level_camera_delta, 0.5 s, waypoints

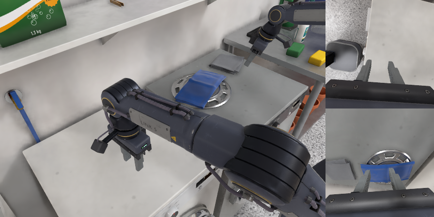R 358 562 945, -29 94 16, -49 -1 -87, 44. L -100 553 416, -1 100 0, -73 0 68, 39. Camera 757, -2 66 75, 100 3 0

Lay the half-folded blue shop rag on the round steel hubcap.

done
